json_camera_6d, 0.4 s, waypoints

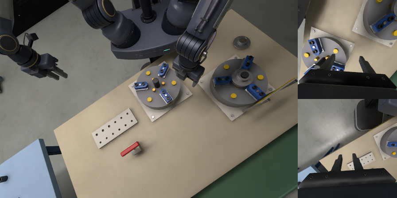R -386 -100 609, 20 29 94, 97 -18 -15, 32. L 163 -89 614, 18 28 94, 75 58 -32, 76. Base. Camera 763, -19 -29 -94
{"right": {"position": [-0.386, -0.100, 0.609], "rotation": [-0.125, -0.941, 0.314, 0.973, -0.178, -0.149], "gripper": 0.032}, "left": {"position": [0.163, -0.089, 0.614], "rotation": [0.640, -0.761, 0.106, 0.747, 0.584, -0.318], "gripper": 0.076}, "base": [0.000, 0.000, 0.000]}

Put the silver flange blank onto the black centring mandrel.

{"right": {"position": [-0.386, -0.100, 0.609], "rotation": [-0.124, -0.941, 0.314, 0.973, -0.178, -0.148], "gripper": 0.032}, "left": {"position": [0.310, -0.127, 0.602], "rotation": [0.625, -0.772, 0.113, 0.758, 0.567, -0.323], "gripper": 0.076}, "base": [0.000, 0.000, 0.000]}
